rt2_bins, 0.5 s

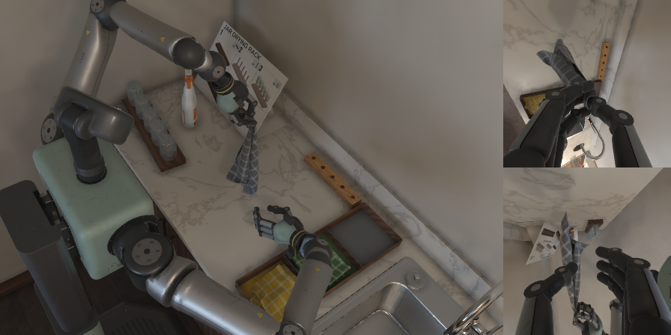R 479 -161 1108, -1 95 -32, -100 -1 0, 28, tips 0 -24 145, 23 22 147, 0 22 146, -23 22 147. L 531 26 1324, 46 -17 -87, 89 0 46, 0, tips 0 5 146, 23 1 146, 0 -11 149, -23 1 146. Base. Camera -126 -766 2320, 42 49 -76, 81 -59 8

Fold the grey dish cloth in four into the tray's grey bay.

0 128 131 129 141 131 129 198 128 128 128 128 128 128 128 128 128 128 128 128 120 132 150 127 121 128 255 128 128 128 128 128 128 128 128 128 128 128 128 128 128 128
